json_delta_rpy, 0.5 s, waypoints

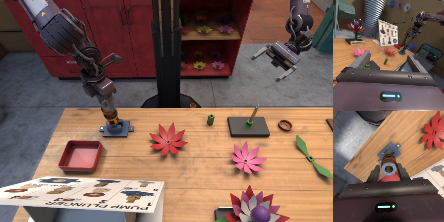R 450 -248 163, -1 0 -100, 67 74 -1, 50. L 366 348 208, 55 -83 -7, -80 -55 26, 110. Base. Camera 927 -45 678, -64 1 -77, 6 100 -4

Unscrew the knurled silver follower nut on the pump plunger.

{"right": {"position": {"x": 0.2, "y": 0.6, "z": 0.3}, "rotation": {"roll": 0.0, "pitch": -0.3, "yaw": 15.2}, "grip": 0.28}, "left": {"position": {"x": -0.1, "y": -0.1, "z": 0.1}, "rotation": {"roll": 0.1, "pitch": -0.1, "yaw": 0.0}}, "base": {"forward": 0.0, "left": 0.1, "turn_left": 0.0}}
